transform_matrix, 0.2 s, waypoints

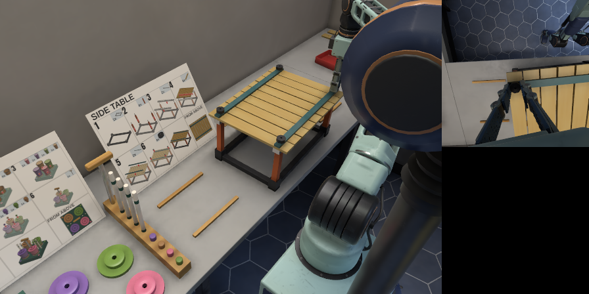R 324 -568 230, 0 0 -100, -20 98 0, 25. Base. Camera -75 485 880, 49 -55 -67, -75 -67 0
matrix: -0.979 -0.203 -0.001 0.324 -0.203 0.979 -0.001 -0.568 0.002 -0.001 -1.000 0.230; gripper: 0.025
base: 0.000 0.000 0.000

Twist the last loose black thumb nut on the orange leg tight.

matrix: -0.981 0.192 -0.002 0.324 0.192 0.981 0.000 -0.567 0.002 -0.001 -1.000 0.228; gripper: 0.000
